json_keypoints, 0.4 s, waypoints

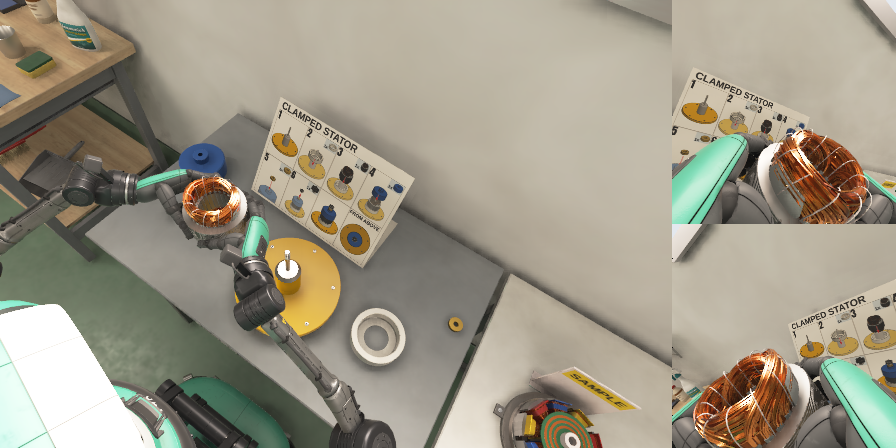R 431 120 309, 2 94 -34, 100 -1 2, 96, tips 2 -12 121, 20 113 120, 3 112 123, -15 104 122, -28 102 103. L 431 147 313, 3 -93 -36, -100 -2 -4, 96, tips 2 12 121, 18 -113 121, 3 -111 124, -14 -107 120, -28 -102 104. Base. Camera 202 -225 932, 48 21 -85, 54 -84 10
{"right": {"points": [429.4, 7.4, 349.5, 373.4, 121.1, 308.3, 489.4, 119.8, 310.3], "thumb": [2.3, -12.3, 120.9], "index": [20.3, 112.9, 120.3], "middle": [3.5, 112.0, 123.5], "ring": [-15.4, 104.0, 121.7], "little": [-28.3, 101.7, 103.3]}, "left": {"points": [427.3, 259.2, 356.1, 373.3, 146.2, 310.6, 489.2, 148.5, 315.1], "thumb": [2.1, 12.0, 120.9], "index": [17.8, -112.6, 120.6], "middle": [2.5, -110.8, 123.9], "ring": [-13.9, -107.5, 120.3], "little": [-28.0, -101.8, 103.7]}, "base": [0.0, 0.0, 0.000]}

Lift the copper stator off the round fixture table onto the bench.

{"right": {"points": [395.4, 93.0, 352.0, 339.5, 205.9, 308.3, 455.4, 205.2, 312.3], "thumb": [15.4, 33.4, 123.1], "index": [20.4, 83.9, 127.3], "middle": [3.8, 93.5, 125.9], "ring": [-12.1, 97.4, 122.7], "little": [-28.0, 102.7, 103.3]}, "left": {"points": [390.8, 330.5, 350.9, 335.6, 217.7, 307.3, 449.8, 217.9, 311.9], "thumb": [14.4, -33.6, 123.1], "index": [20.4, -82.0, 127.5], "middle": [4.3, -91.9, 126.3], "ring": [-12.7, -96.9, 122.6], "little": [-28.0, -101.9, 103.9]}, "base": [0.2, 0.1, -0.001]}
